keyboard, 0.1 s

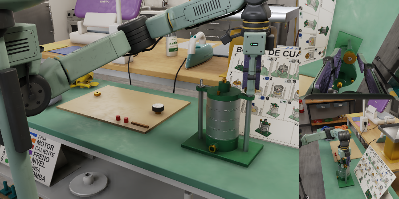R 261 282 813, 0 100 0, -29 0 -96, 39. Base. Camera 495, -1 36 93, 100 4 0

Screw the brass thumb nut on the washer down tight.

> d1 q12
